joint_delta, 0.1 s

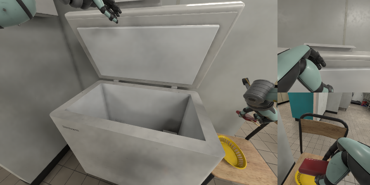R joints 105 54 -108 99 -121 96 -31, 606 -398 840, 41 1 -91, -10 -99 -5, 26, tips 17 18 124, 16 73 125, 6 45 63, -10 43 55. L joints 150 56 -121 91 110 -31 50, 616 251 1254, 47 -65 -60, -85 -16 -50, 52, tips 15 -13 125, 21 -80 126, 4 -80 125, -13 -81 121. Torso joints 222. Camera 133 23 1192, 83 23 -52, 26 -97 0

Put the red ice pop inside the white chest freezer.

R513443530488570570521485t502521495i503478494m500500500r500500500 L500500500500500500500499t500500500i500501500m500500500r500500500
